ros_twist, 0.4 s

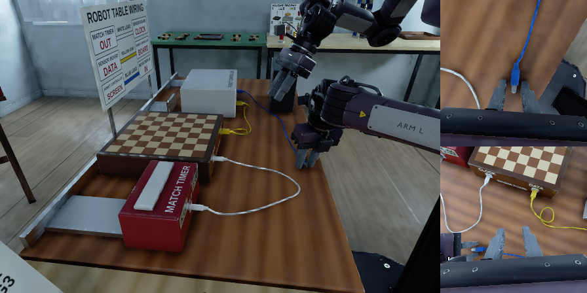R 412 -160 947, 45 21 -87, 42 -91 0, 30. L 324 -50 796, 13 -17 -98, -92 -39 -5, 25. Base. Camera 459 613 1216, 12 -86 -50, -99 -14 -1

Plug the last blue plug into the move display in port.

right_twist: {linear: {x: 0.000, y: 0.000, z: 0.000}, angular: {x: 0.00, y: 0.00, z: 0.00}}
right_gripper: {position: 0.030}
left_twist: {linear: {x: 0.000, y: -0.001, z: 0.009}, angular: {x: -0.01, y: -0.02, z: -0.02}}
left_gripper: {position: 0.000}
cmd_vel: {linear: {x: 0.000, y: 0.000}, angular: {z: 0.000}}
